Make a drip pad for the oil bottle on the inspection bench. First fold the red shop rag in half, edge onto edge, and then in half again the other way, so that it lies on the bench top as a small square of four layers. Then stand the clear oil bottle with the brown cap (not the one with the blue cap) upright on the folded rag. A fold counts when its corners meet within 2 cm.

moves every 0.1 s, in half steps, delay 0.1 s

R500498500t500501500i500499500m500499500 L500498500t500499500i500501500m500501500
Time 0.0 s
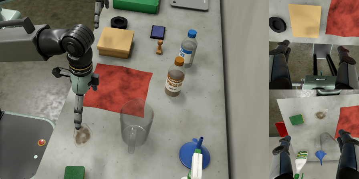C549 R472679390500600500517500599126t500425646i512574647m488574647e451627399 L475693524500600500483500401126t500575645i512426647m488426647e452641525

R505502515500506500500t500512500i500488500m500488500 L507502493500506500500t500488500i500512500m500512500
R514510537500514500500 L520506480500514500500i500512500m500512500
R530522569500530500500t500511499i500490499m500489499 L537514460500530500500t500489500i500511500m500511500
R540534597500548500500t500507499i500490499m500490499 L553520443500548500500t500493499i500511499m500511499
R547544613501564498500t500506500i500489500m500489500 L562526433500566500500t500494500i500511500m500511500
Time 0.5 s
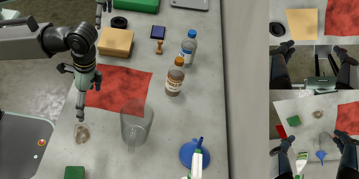C549 R475681396500600500527500596105t500438646i512561647m488560647e452629402 L479694520500600500474500404106t500562646i512439647m488439647e454642523

R547548616501576498500t500506500i500488500m500488500 L564530434501578498500t500494500i500511500m500511500
R544552609501584498500t500506500i500488500m500488500 L560532436499584497500t500494500i500512500m500512500
R541552600501588498500t500507500i500488500m500488500 L554532442499586497500t500493500i500512500m500512500
R537554590501588498500t500508500i500488500m500488500 L549534446498586499500t500492500i500512500m500512500
R534556584501588498500t500509500i500488500m500488500 L546534451500588500500t500491500i500512500m500512500
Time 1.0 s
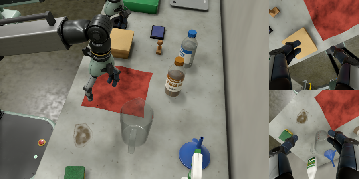C549 R484691418501600500572500569078t500448646i512543647m488543647e460637421 L491701508501600500428501431079t500553646i512457647m488457647e466646512

R532560580501588498500t500509500i500488500m500488500 L542538453500588500500t500491500i500512500m500512500
R530564576501588498500t500509500i500495500m500495500 L540540456501588498500t500491500i500505500m500505500
R529572573501588498500t500509500i500495500m500495500 L539546458501588498500t500491500i500505500m500505500
R529582573501588498500t500511500 L539550458500588500500t500489500i500503500m500503500
R526582564501578498500t500502500 L535550463500578500500t500499500i500501500m500501500
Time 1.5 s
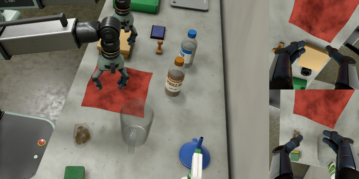C549 R491704433501600499599499516053t500461646i512531647m488531647e465647434 L499709498501600500401501485054t500539646i512469647m488469647e474652504

R522574552501562498500t500510498i500490498m500490498 L528546471498560499500t500493499i500508499m500508499
R513554535501540498500t500503499i500498499m500498499 L518534479498540499500t500495500i500501500m500501500
R506530520502522501500t500512498i500493499m500493499
R502512508t500501501i500504501m500504501 Lt500496499i500501499m500501499
Lt500499500i500499500m500499500
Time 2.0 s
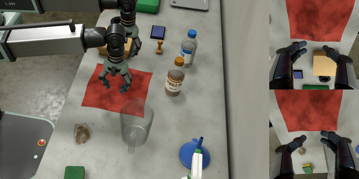C549 R494716442501600500598499481035t500472644i512524646m488524646e468659443 L504717493501600500402501519042t500531646i512472647m488472647e479659499

Lt500499500
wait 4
R498496499 L500496500
hold
hold
hold
R500500500 L499502502
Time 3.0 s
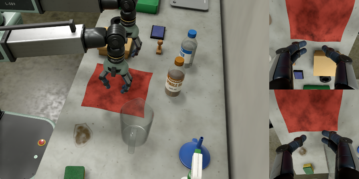C549 R494717442501600500598499481042t500470646i512529647m488528647e469659443 L504716493501600500402501519041t500530645i512472646m488472646e479659499

R500518500 L499520502
R500542500 L500542500
R500568500499500497500 L498566499
R500584500 L499582497
R500590500 L499592497501500498500
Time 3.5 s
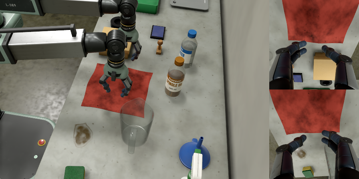C549 R494724442501600500598499481042t500470646i512529647m488528647e469664443 L504724493501600500402501519041t500530645i512471646m488471646e479664499

R500590500 L500590500
R500580500 L500580500
R500566500 L499566502
R500546500 L500546500
R500528500 L500528500
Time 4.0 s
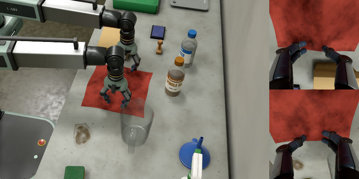C549 R494740442502600500598498481042t500470646i512529647m488528647e468678443 L504740493501600500402501519041t500530645i512471646m488471646e479678499

R498514499 L500514500
hold
hold
R500500500
Lt500501500
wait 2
R500502500
Lt500501501m500499500
Rt500499500 L497504501
R500504500t500505500i500494500m500494500 Lt500495500i500506500m500505500
Rt500512500i500488500m500488500 Lt500488500i500512500m500512500
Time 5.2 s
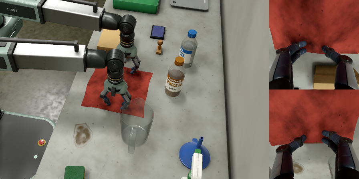C549 R494743442502600500598498481041t500470645i512529647m488528647e468681443 L504743493502600500402502519041t500529645i512471646m488471646e479682499

Ri500488500m500488500 L500504500i500512500
Ri500493500m500493500 Li500507500
Rt500504499i500496499m500496499 Lt500497499i500504499m500503499
Rt500507498i500493498m500493498 Lt500493498i500506498m500506498
Rt500510496i500491497m500491497 Lt500490497i500508498m500508498
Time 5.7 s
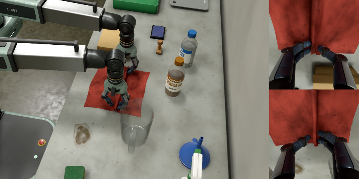C549 R494743442502600500598498481018t500482645i512517646m488517646e468682443 L504743493502600500402502519018t500518645i512483646m488482646e479682499

R500504500t500508497i500493498m500493498 Li500507498
Rt500505499i500495499m500495499 L500502500i500505499m500505499
R500502500t500503500 L500502500t500496499i500504499m500504499
Ri500498500m500497500 L500502500i500504499
Rt500503499i500497500m500497500 L500504500t500497499m500503500
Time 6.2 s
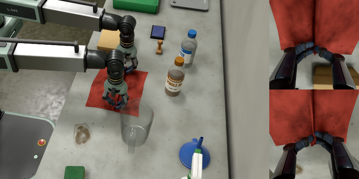C549 R494744442502600500598498481000t500491642i512508644m488509644e468682443 L504743493502600500402502519000t500508642i512491644m488491644e479682499

R500504500t500504499 Li500503500
Rm500497499
Ri500497499m500497499 Lt500497499
Rt500504499m500496499 Li500503499m500502500
hold
Lt500496499
Lm500502500
Rt500504498
Lm500503500
Li500504499
hold
R501502498t500504499
R501492498 L500492500t500495498m500503499
R501476498i500497499 L502478501i500504499
